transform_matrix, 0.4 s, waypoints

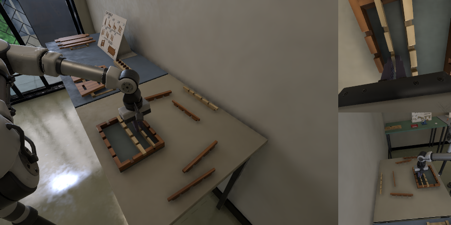R 579 169 33, 0 -1 -100, -100 4 0, 7. Base. Camera 391 -282 542, 46 59 -67, 78 -62 -1
matrix: -0.041 -0.999 0.003 0.579 -0.999 0.041 -0.014 0.169 0.014 -0.003 -1.000 0.033; gripper: 0.007
base: 0.000 0.000 0.000

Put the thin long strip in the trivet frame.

matrix: -0.040 -0.999 0.002 0.579 -0.999 0.040 -0.004 0.168 0.004 -0.002 -1.000 0.032; gripper: 0.000
